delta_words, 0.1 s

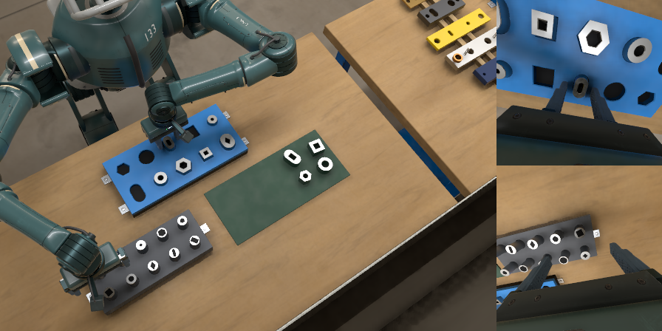R -258 1121 222, 0 100 0, -84 0 -54, 110. L -142 1200 609, 1 100 0, -84 0 -55, 43. Base. Camera 1253, 6 91 41, 100 -6 0

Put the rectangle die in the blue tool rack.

R right 0 L right 6 up 17 near 1 B500500500
